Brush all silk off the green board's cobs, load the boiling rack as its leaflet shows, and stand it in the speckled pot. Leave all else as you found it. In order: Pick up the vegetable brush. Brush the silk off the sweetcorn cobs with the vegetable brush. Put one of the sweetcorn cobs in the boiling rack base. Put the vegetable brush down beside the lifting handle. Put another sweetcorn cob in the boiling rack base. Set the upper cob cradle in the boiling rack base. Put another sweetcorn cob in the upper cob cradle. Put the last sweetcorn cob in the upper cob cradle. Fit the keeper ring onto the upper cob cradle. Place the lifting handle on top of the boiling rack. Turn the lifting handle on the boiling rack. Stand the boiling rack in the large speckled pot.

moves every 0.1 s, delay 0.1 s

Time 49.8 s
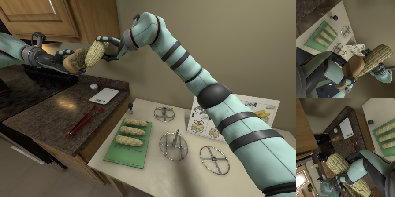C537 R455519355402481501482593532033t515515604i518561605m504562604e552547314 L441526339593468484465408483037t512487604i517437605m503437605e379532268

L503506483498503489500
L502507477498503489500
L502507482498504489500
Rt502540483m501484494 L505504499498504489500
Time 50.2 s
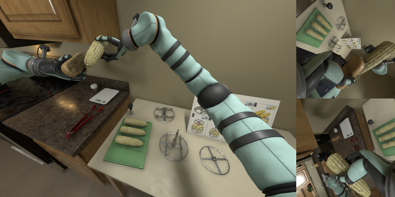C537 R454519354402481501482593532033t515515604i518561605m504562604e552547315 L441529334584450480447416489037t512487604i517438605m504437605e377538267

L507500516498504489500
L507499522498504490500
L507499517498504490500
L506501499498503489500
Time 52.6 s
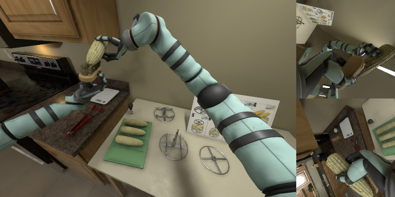C537 R454519355402481501482593532033t516515604i518561605m505561604e552547315 L451535337519403486402480500037t512488604i517438605m503437605e382569276

Rt498541483m500486496 L503497499500501496500
L504499483500501496500
L504500477500501496500
L504500481500501496500
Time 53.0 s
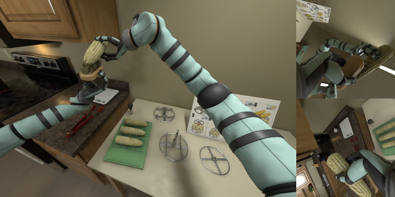C537 R454519354402481501482593531033t515515604i518561605m505561604e552547314 L452535335513402485401487502037t512488604i517438605m504437605e384572277

L504498498501501496500
L504497514501501496500
L503495520500501496500
L503495516500501497500
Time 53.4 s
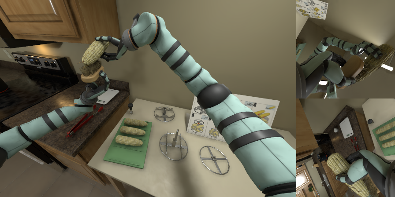C537 R454519355402481501482593531033t514515604i518561605m505561605e552547315 L453535337506401485400494503037t511488604i517438605m504437605e387575278

R501499497 L504496499500501497500
L504498483500501496500
L503500477500502496500
L503500481500501497500
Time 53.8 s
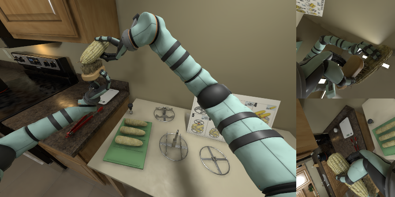C537 R454519354402481501482593531033t514515604i518561605m505562605e552547314 L453535335500401485400500505037t512488604i517438605m504437605e389578279

L502498498500500500500
L500496514501499503500
L499495520501499504500
Rt501540484m499484494 L499495515500499504500
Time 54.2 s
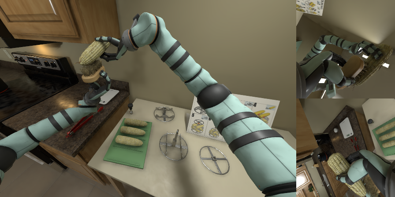C537 R454519355402480502482593531033t513515604i518561605m505562605e552548315 L453536337501401484400499505037t511488604i517438605m504437605e389579280

L499496499499499504500
L499498483500499504500
L500500476500499504500
L500500481500499504500
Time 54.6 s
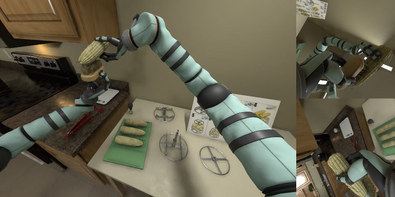C537 R454519354402480502482593531033t513515604i518561605m503562605e552548314 L453536335506401485400493503038t512488604i517438605m504437605e387577278

L499498498500499504500
L499496514500499504500
L500494520500499504500
L499494516500499504500
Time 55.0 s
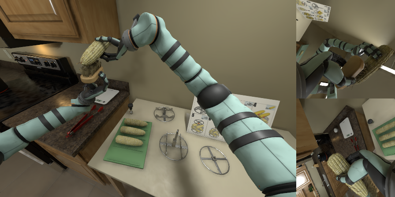C537 R454519355402480502482593532033t513515604i518561605m503561605e552548315 L452536337512402486401487502038t512488604i517438605m504437605e385576277

L499496499500499504500
L500498482500499504500
L500499476500499504500
L501500479500499504500
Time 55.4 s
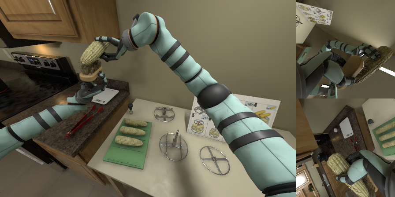C537 R454519354402481501482593531033t513515604i517560605m503561605e552547314 L451536335519403486402481500038t512488604i517438605m504437605e384573275

L502499488
L502499496
hold
hold
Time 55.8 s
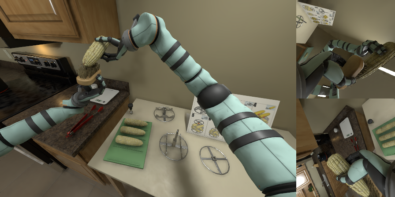C537 R454519355402481501482593532033t512515604i517560605m503561605e552548315 L451537332521403486402479500038t512488604i517438605m504437605e380573272

L495502507501503503500
L488508515501506507500
L481515516501505512500e506489510
L476519513501502515500
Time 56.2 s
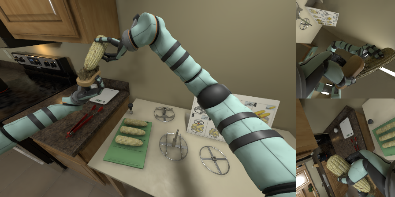C537 R454519354402481501482593532033t507516604i518560605m504563605e552548315 L448540336528405484404471505038t512488604i517438605m504437605e382572274

Rt509540484m501482493 L477519507502500514500
L481517502502498512500
L490508500501498507500
Rt511540484
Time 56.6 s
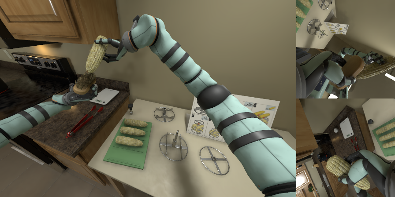C537 R454520355402481501482593532033t507516604i518560605m505563605e552548314 L438550340546413483412453503038t512488604i517438605m504437605e381568274

hold
hold
Rt510540483 L501498498
hold
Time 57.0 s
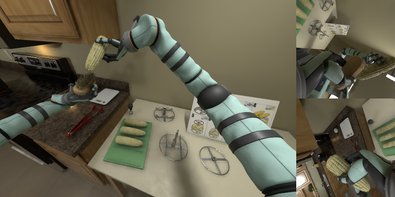C537 R454520355402481501482593532033t510515604i519560605m506562605e552548314 L438550340546413483412452503038t512488604i517438605m504437605e381568274

L502498498
hold
hold
L502498498
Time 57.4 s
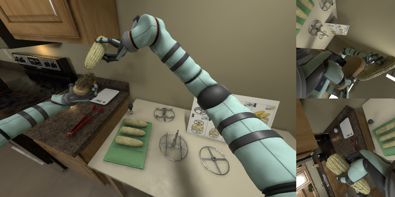C537 R454520355402481501482593532033t512515604i518560605m505562604e552548315 L438550340546413483412453503038t512488604i517438605m504437605e381568274

hold
hold
L496491499502496508500
Rt507541483m499484494 L489484500505492517500
L485479500507489524500
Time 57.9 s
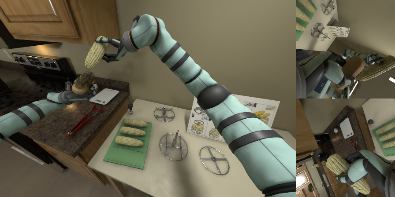C537 R454520355402481501482593532033t512515604i518560605m505562604e552548314 L437548340554418483416445498038t512488604i517438605m504437605e380566272

L483475499507488528500
L483471495505488530500
L485468491504487531500
L488466489503488532500
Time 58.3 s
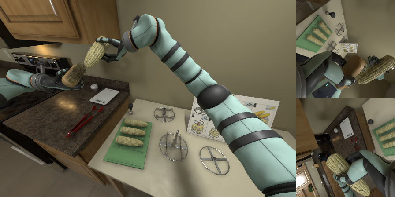C537 R454520355402481501482593532033t514515604i518560605m505561604e553548314 L430539340586450490449416479037t512488604i517438605m504437605e374549265

L492465487502489532500e501460482
L496465487502489532500
L500465487502489532500t504469492i501520495m499509498
L505464487502489531500
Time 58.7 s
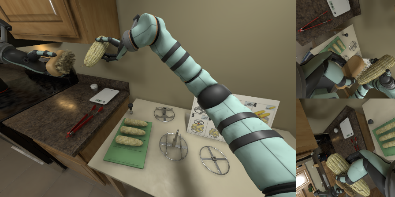C537 R454519355402481501482593532033t514515604i518560605m505561604e553548315 L427526335600497505499404472037t512488604i517438605m504437605e374531256

L510465487502490532500
L515466487502490532500
L520468488502490532500
L524471489502491533500
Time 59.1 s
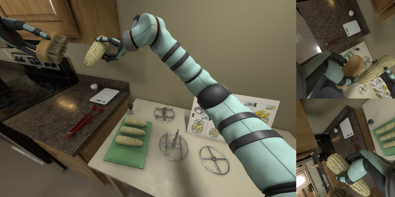C537 R454519355402481501482593532033t514515604i518560605m505561604e553548315 L429513331588543522548417472037t513487605i519437605m502437605e379518256

L527473490502491533500
L530476491502492533500
L532481492503493533500
L534490495504494533500
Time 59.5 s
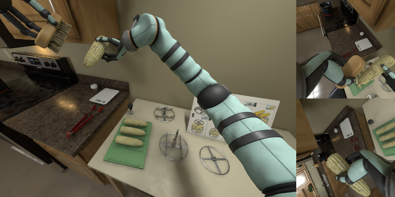C537 R454519355402481501482593532033t514515604i518560605m505561604e552548315 L438503328553578535585452479037t513487605i520438606m502437605e394500259

L535500499504495532500
L533507501504496530500
L528510503503496526500
L518511505502498517500
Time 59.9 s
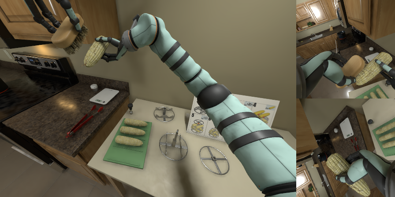C537 R454519355402481501482593532033t514515604i518560605m505561604e552548315 L450504328509590543599497485037t513487605i520438606m502437605e414487259

L509512507501499508500
L502514509501500503500
L500514510
L500508505
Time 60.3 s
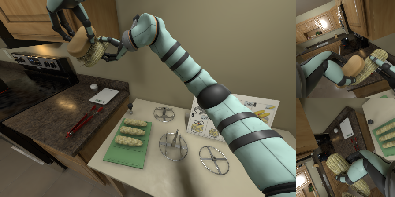C537 R454519355402481501482593532033t514515604i518560605m505561604e552548315 L453511333497589545599510487037t513487605i520438606m502437605e422486262

hold
L501498498
hold
L501499497
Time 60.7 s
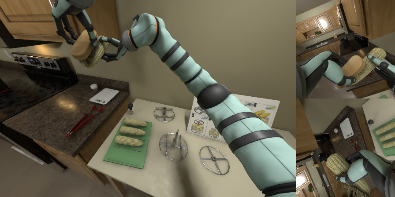C537 R454519355402481501482593532033t514515604i518560605m505561604e552548314 L453512333497589545599509487037t513487605i520438606m502437605e421487264

L501503491500500502500
L502507484500499504500
L503508480500499504500i497520494m501510497
L503507482500499505500
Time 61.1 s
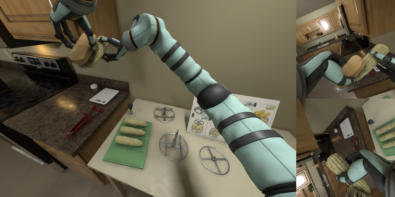C537 R454519355402481501482593532033t514515604i518560605m505561604e552548314 L454514330494589545598513487037t513487605i520438606m502437605e421486263

L503500496500499505500
L504493511499499504500
L504490518499500505500
L504491516500500505500
